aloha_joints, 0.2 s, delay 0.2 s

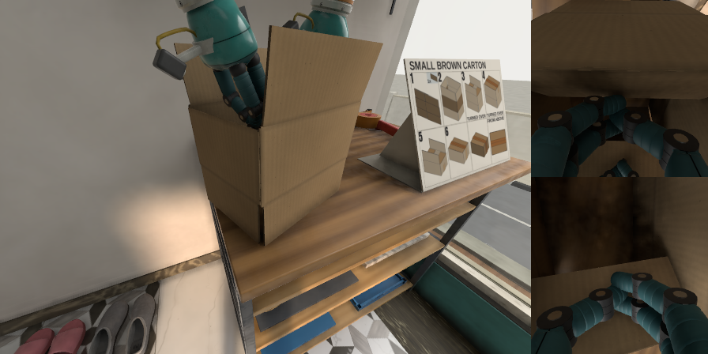R joints 89 44 -67 78 85 -80 13, 582 -97 178, 19 15 -97, 75 61 24, 0, tips 0 -1 142, 12 1 144, -12 0 144. L joints 138 31 -137 101 -38 19 90, 494 -1 175, 24 -30 -92, 78 63 0, 0, tips 0 0 143, 12 -2 144, -12 -1 145. Torso joints 480. Base. Head -3 32. Camera 198 -5 257, 85 -4 -53, -5 -100 0
[2.410, 0.547, -2.398, 1.756, -0.660, 0.330, 1.573, 0.00, 0.000, 0.000, 0.143, 0.012, -0.002, 0.144, -0.012, -0.001, 0.145, 1.556, 0.766, -1.162, 1.367, 1.484, -1.394, 0.235, 0.00, 0.000, -0.001, 0.142, 0.012, 0.001, 0.144, -0.012, 0.000, 0.144, 0.480, 0.000, 0.000, 0.000, -0.052, 0.558]

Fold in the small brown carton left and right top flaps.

[2.425, 0.558, -2.422, 1.796, -0.663, 0.312, 1.580, 0.00, 0.000, -0.020, 0.129, 0.012, 0.012, 0.136, -0.012, 0.017, 0.135, 1.605, 0.765, -1.137, 1.388, 1.508, -1.450, 0.263, 0.69, 0.000, -0.056, 0.145, 0.012, 0.049, 0.147, -0.012, 0.053, 0.147, 0.480, 0.000, 0.000, 0.000, -0.052, 0.558]
